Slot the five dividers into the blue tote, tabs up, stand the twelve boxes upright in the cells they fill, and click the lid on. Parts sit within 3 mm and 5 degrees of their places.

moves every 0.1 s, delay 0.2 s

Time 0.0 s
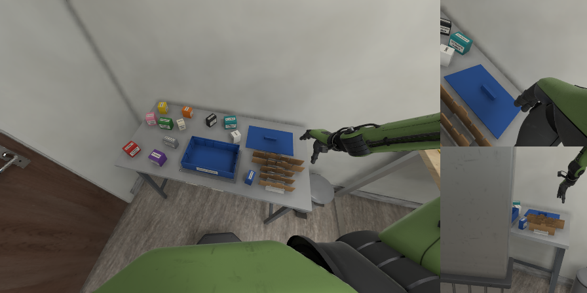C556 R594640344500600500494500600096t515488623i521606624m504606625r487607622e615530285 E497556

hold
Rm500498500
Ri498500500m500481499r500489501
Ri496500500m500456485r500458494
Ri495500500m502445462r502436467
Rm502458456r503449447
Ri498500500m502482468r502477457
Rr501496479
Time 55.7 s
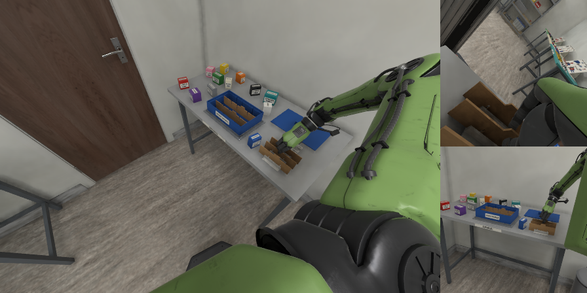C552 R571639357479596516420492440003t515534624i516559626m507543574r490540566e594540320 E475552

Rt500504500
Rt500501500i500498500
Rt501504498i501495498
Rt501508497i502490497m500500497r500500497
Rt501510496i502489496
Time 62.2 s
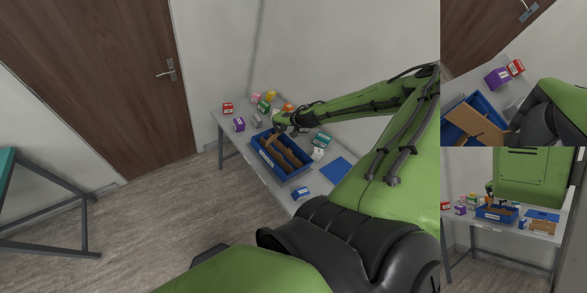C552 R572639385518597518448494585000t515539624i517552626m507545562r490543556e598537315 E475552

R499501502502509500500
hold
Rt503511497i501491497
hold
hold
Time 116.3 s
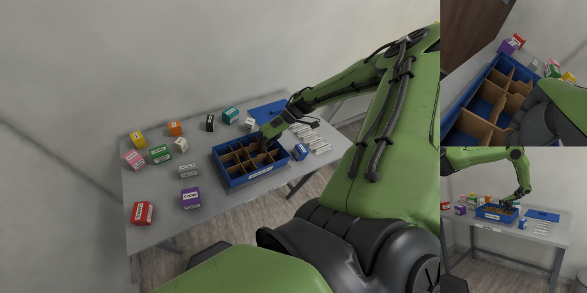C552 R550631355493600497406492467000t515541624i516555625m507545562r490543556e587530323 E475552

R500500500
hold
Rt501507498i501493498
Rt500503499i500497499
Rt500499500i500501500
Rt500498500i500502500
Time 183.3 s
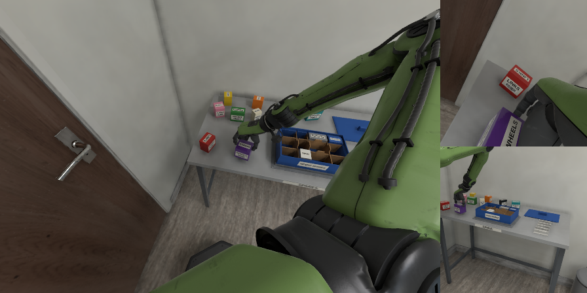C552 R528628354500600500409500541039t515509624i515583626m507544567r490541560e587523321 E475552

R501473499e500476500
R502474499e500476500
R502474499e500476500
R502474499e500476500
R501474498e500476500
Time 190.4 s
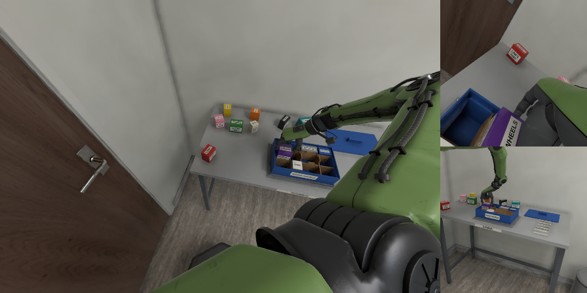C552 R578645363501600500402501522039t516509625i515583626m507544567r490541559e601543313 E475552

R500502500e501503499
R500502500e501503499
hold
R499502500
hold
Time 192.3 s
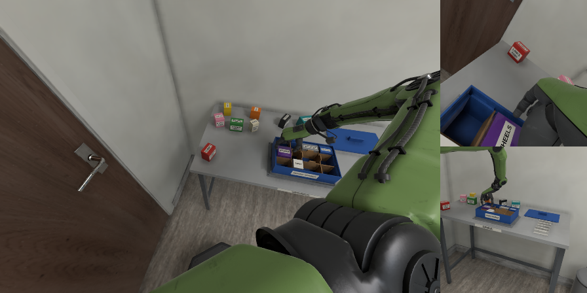C552 R578645363501600499402501522044t516506625i515587626m507544567r490541559e601543313 E475552

Rt499500500i500501500m500500505r500499505
Rt499500500m500500504
Rr500500502
hold
hold
hold
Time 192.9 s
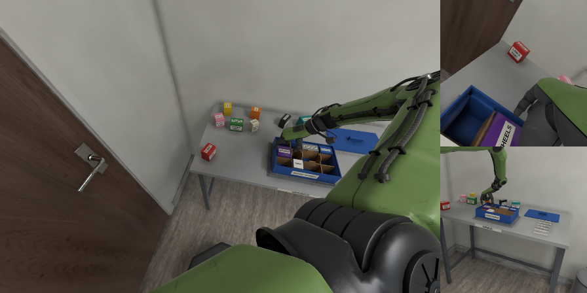C552 R578645363501600499402501522046t515505625i515589626m507543574r490540566e601543313 E475552

R500495499e500495500
R500490499e500489500
R499488499e500488500
R499493499
hold
hold
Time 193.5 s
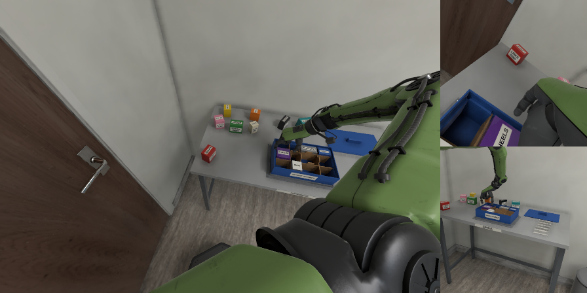C552 R578645363501600499402501522046t515505625i515589626m507543574r490540566e601543314 E475552

hold
hold
hold
B507500505
B521500515
R499500502 B537501527
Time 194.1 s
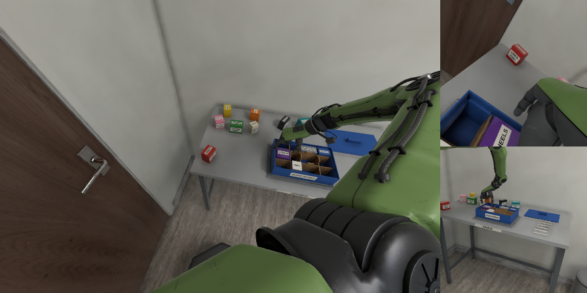C552 R578645363501600499402501522046t515505625i515589626m507543574r490540566e601543313 E475552

R496501505 B549502537
B557502543
B560502543
B556502541
B548502536
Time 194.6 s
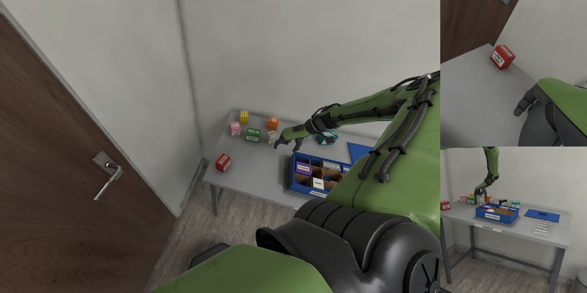C552 R578645362501600499402501521046t515505625i515589626m507543574r490540566e598543317 E475552

B535501526
B520501513
R502499496
hold
hold
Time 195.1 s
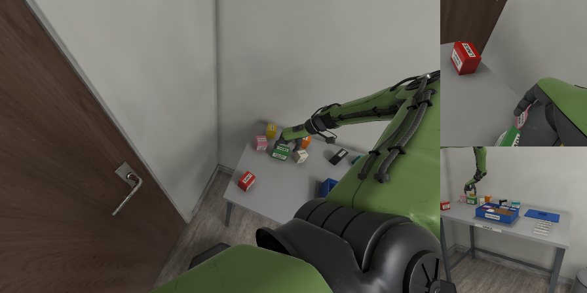C552 R578645362501600499402501521046t515505625i515589626m507543574r490540566e602542312 E475552

hold
hold
R500495509500504500500t500494500i500506500
R502488515500509500500t500491500i500509500
R502485519500511500500
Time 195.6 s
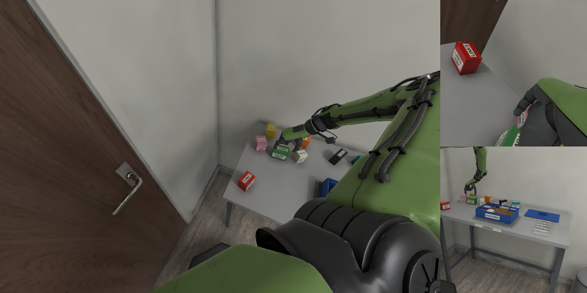C552 R578645362501600499402501522046t515505625i515589626m507543574r490540566e601543313 E475552

R501486518500511500500
R500491512500507501500
hold
hold
hold
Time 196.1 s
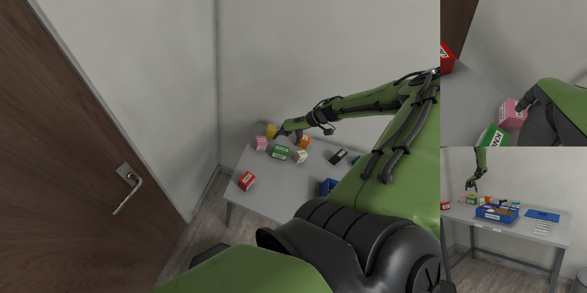C552 R578639370500600499407500537060t515496625i515598626m507543574r490540566e601541313 E475552

R500500500
hold
R500502500
R500508500e499508501
R500517500e499516501
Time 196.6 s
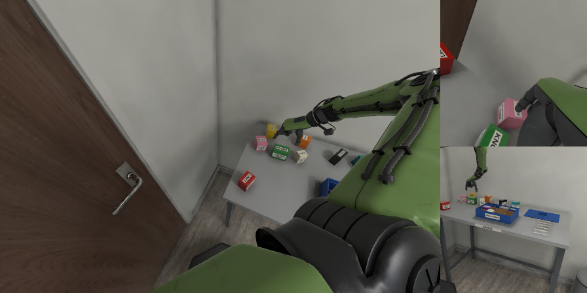C552 R578639370500600499407500537060t515496625i515598626m507543574r490540566e601541313 E475552

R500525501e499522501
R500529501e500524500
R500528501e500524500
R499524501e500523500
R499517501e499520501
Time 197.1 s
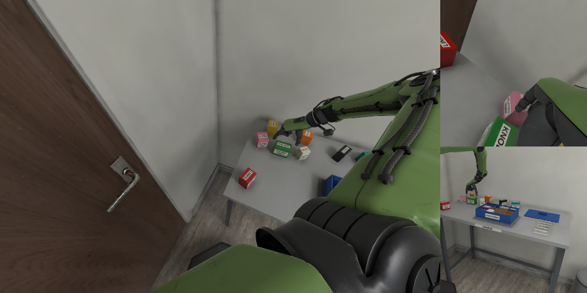C552 R578640370501600499407501537060t515496625i515598626m507543574r490540566e601542313 E475552

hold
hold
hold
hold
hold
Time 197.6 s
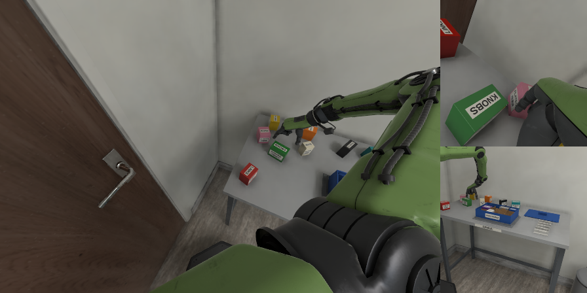C552 R578639371500600499407500537060t515496625i515598626m507543574r490540566e600541314 E475552

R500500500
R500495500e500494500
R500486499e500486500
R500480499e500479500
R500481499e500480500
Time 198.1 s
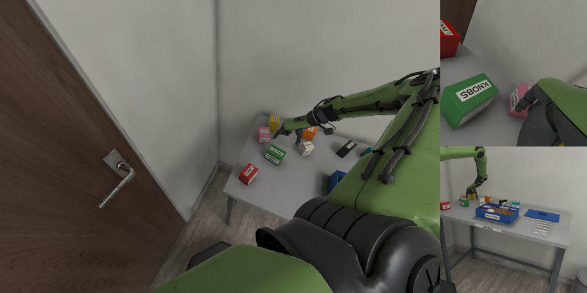C552 R578639370500600499407500537060t515496625i515598626m507543574r490540566e600541313 E475552

R500487499e500486500
hold
hold
hold
hold
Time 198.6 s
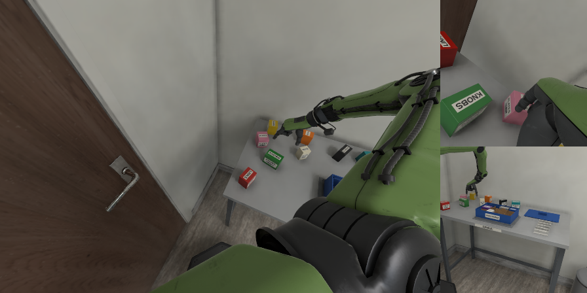C552 R578639370500600499407500537060t515496625i515598626m507543574r490540566e601541314 E475552

hold
R499498500
R499495500e499494501
R500492500e499491501
R500493500e500491500
R500497499e500497500
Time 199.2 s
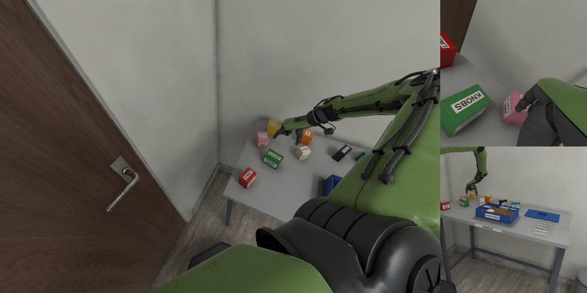C552 R578639370500600499407500537060t515496625i515598626m507543574r490540566e600541314 E475552

hold
hold
hold
R500501499
R500503498
hold
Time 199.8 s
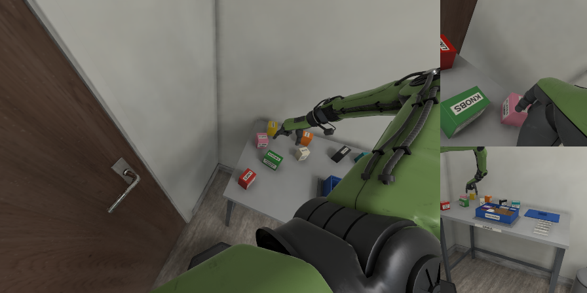C552 R578639370500600499407500537060t515496625i515598626m507543574r490540566e601541313 E475552

R500501500500501500500
hold
hold
hold
R500498500
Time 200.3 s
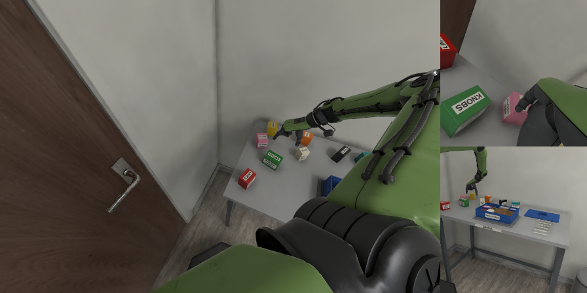C552 R578640370500600499407500538060t515496625i515598626m507543574r490540566e601541313 E475552

R500497500e500496500
R500497500e500496501
Re500497500
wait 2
B498500500
B487500500
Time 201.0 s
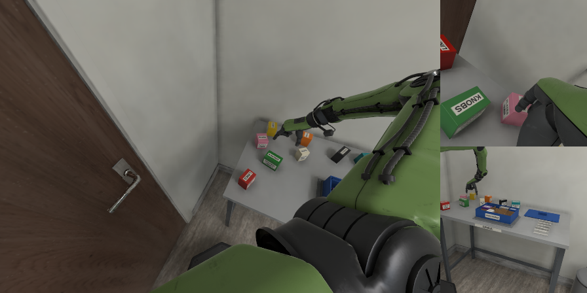C552 R578640370500600499407500538060t515496625i515598626m507543574r490540566e601541313 E475552

R500499499 B472500501
B459499508
B456499513
B462499512
B478499510
